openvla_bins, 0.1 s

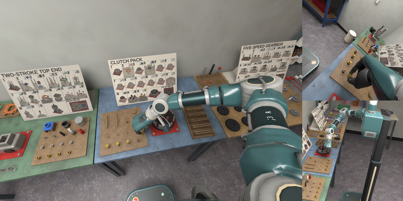R -47 165 669, 1 59 81, -95 26 -18, 1, tips 15 35 125, 16 57 126, 6 44 67, -10 40 59, -21 40 54. Base. Head -11 53. Camera 1528, 0 -60 -80

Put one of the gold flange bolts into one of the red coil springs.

140 116 126 128 115 111 0 128 128 128 128 128 128 128 128 128 128 128 128 128 128 128 128 128 128 128 128
